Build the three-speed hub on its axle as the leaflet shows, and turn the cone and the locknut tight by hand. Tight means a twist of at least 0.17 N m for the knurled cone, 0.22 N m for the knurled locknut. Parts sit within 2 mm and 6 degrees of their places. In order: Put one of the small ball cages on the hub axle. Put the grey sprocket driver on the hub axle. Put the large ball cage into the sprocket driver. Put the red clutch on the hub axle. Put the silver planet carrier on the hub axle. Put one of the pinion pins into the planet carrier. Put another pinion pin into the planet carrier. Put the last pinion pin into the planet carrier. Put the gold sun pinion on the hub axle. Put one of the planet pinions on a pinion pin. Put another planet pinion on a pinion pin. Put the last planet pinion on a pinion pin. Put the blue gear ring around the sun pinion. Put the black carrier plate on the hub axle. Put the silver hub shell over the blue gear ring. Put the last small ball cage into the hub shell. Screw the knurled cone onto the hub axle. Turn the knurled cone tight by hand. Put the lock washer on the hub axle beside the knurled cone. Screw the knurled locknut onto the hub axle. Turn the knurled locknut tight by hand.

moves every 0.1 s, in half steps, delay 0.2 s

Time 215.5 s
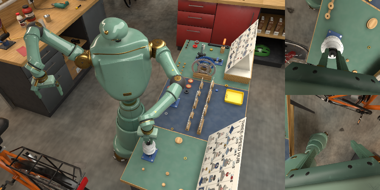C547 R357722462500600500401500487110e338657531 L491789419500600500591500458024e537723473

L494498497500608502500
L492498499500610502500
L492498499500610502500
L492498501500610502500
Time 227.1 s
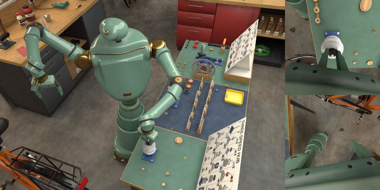C547 R356722461500600500401500487110e338657531 L491789419500600500565500424024e537726473

L496498502500610502500
L496498502500610500500e496510502
L494498501500610500500
L494500501500608502500
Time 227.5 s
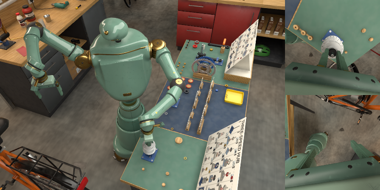C547 R356722461500600500401500487110e338657531 L491789418500600500488500401024e537729474

L496500504502608502500
L496500504502610500500
L496500504500610500500
L496498504500610500500
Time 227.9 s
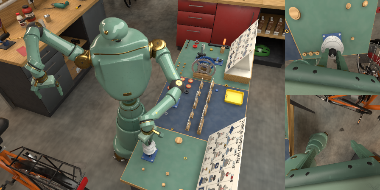C547 R356722461500600500401500487110e338657531 L490789418500600500419500441024e536733475

L496500504500610500500
L496500504502608500500
L496500504502608500500
L498500504500610500500
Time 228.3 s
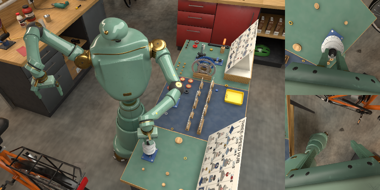C547 R356722461500600500401500487110e338657531 L490789418501600500402501520024e535736475

L498500504500610502500
L498500504500602500500
L500500504500564500500
hold
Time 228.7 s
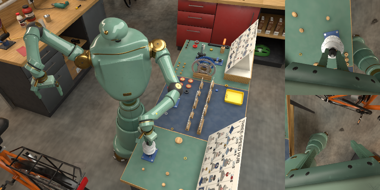C547 R356722461500600500401500487110e338657531 L490789419501600500448501585024e534739476

L500500502502504500500
hold
hold
L500500502500458500514
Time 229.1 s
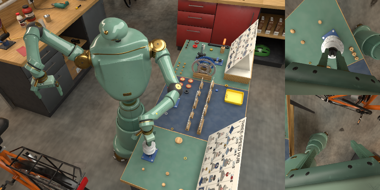C547 R356722461500600500401500487110e338657531 L490789419501600500464500593024e534740476

L498500502500416500510
L498498502500402500500
L500496502500400500500
L502498500500400502500
